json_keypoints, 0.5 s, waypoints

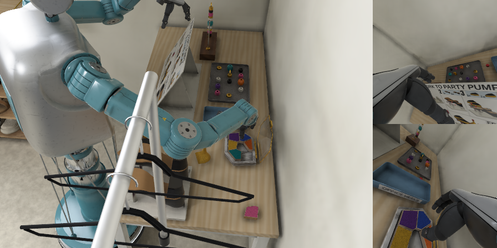R 568 -384 70, 0 0 -100, 91 41 0, 52, tips 15 13 124, 21 80 125, 4 81 125. L 532 60 345, 0 0 -100, -100 0 0, 96, tips 15 12 123, 21 -106 124, 4 -106 125. Base. Camera -145 -1023 1064, 39 58 -72, 83 -56 0
{"right": {"points": [567.2, -384.4, 190.4, 534.8, -399.4, 70.3, 600.6, -369.4, 70.5], "thumb": [15.4, 13.0, 124.4], "index": [21.0, 79.9, 125.1], "middle": [3.5, 80.6, 125.1]}, "left": {"points": [532.2, 59.9, 464.7, 474.2, 59.9, 344.6, 590.2, 60.0, 344.7], "thumb": [15.2, 12.0, 123.1], "index": [21.2, -105.6, 124.2], "middle": [4.1, -106.2, 125.3]}, "base": [0.0, 0.0, 0.000]}

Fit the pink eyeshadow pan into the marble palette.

{"right": {"points": [531.3, -417.4, 227.8, 495.4, -412.1, 107.8, 566.7, -423.5, 107.7], "thumb": [15.1, 12.6, 124.4], "index": [21.5, 79.9, 125.1], "middle": [3.6, 80.7, 125.1]}, "left": {"points": [532.3, 59.7, 464.4, 474.4, 59.8, 344.4, 590.4, 59.8, 344.5]}}
